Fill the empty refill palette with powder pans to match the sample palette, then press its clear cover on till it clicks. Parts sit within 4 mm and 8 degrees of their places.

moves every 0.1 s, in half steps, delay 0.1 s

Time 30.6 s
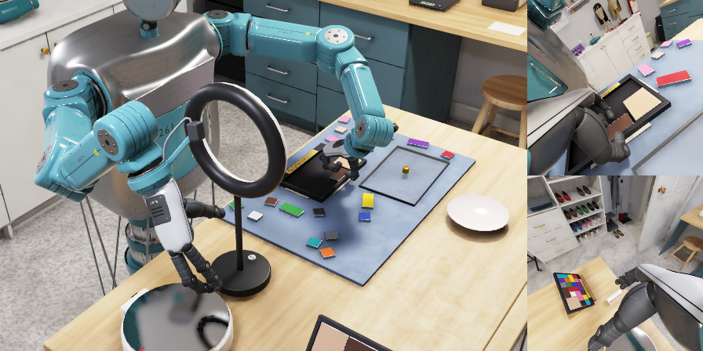C535 R479671452556575534495544410096t515488623i521606624m504606625e413668501 L545749612509599513579501439015t517474606i517432607m506456574e542682651

hold
L500498500
L500490500
L499478496499498502500t499503500i499497500
L492468472497482503500
L481464444493462504500t500503500
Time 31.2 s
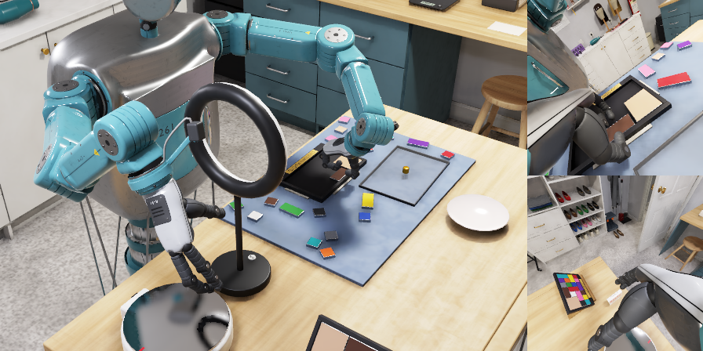C535 R479671452556575534495544410096t515488623i521606624m504606625e413668501 L544746611508599513580501440017t517476606i517430607m506456574e541681651

L468472417491450503500i500499500e489494466
L461484401489444503500e486500456
L455496391489442503500e484508456
L453506390487442502500e485514460
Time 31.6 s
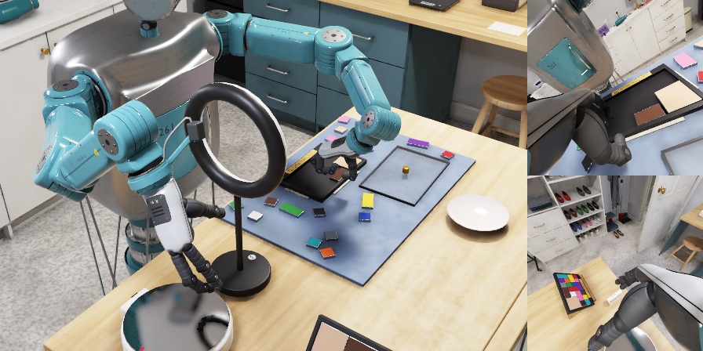C535 R479671452556575534495544410096t515488623i521606624m504606625e413668501 L537741593502600508596500473020t517478606i517429607m506456574e539681642

L460518411487446500500
L469524436490452499500
L483522468494470500500
L495512488
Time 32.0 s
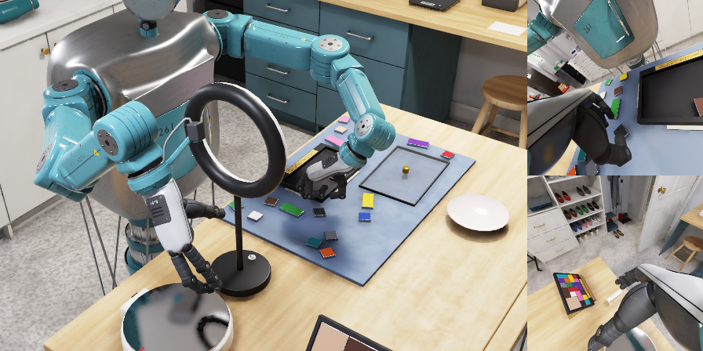C535 R479671452556575534495544410096t515488623i521606624m504606625e413668501 L529745576500600502600500509020t517478606i517429608m506456574e537684640

hold
hold
hold
hold
L500514500
